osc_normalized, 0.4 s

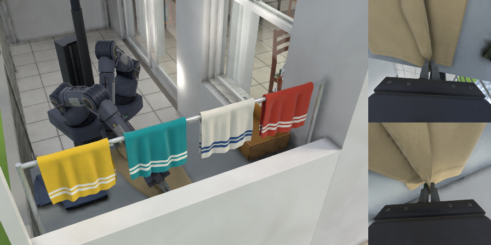R 697 -113 848, 58 14 -80, 32 87 39, 5. L 270 -75 856, -11 20 -97, -33 -93 -16, 4. Base. Camera 1578 -907 2143, -56 57 -60, 72 70 0

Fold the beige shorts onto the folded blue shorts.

[-0.016, -0.033, -0.070, 0.042, -0.016, -0.001, 0.96, -0.025, -0.089, -0.119, 0.034, 0.027, 0.007, 1.00, 0.000, 0.000, 0.000]
